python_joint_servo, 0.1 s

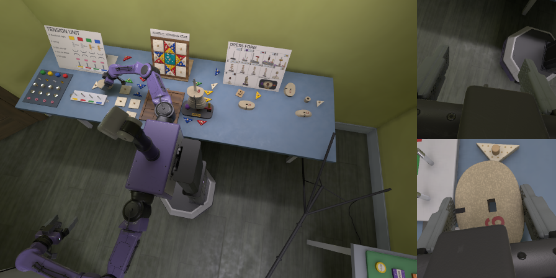R joints 91 62 57 57 -28 -29 -40, 668 -548 64, 70 12 -71, 18 -98 0, 80. L joints 80 91 105 103 -16 -98 -44, 442 349 248, 7 -70 -71, -100 -9 0, 89. Torso joints 745. Base. Camera -251 224 1331, 7 -35 -93, -98 -18 -1
right.servo_j([1.596, 1.087, 0.992, 0.988, -0.482, -0.511, -0.700])
right.gripper.move(0.080)
left.servo_j([1.405, 1.582, 1.833, 1.791, -0.276, -1.713, -0.767])
left.gripper.move(0.089)
torso.move(0.745)
base.move(0.000, 0.000, 0.000)

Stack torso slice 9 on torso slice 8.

right.servo_j([1.627, 1.095, 0.969, 1.022, -0.509, -0.504, -0.675])
right.gripper.move(0.070)
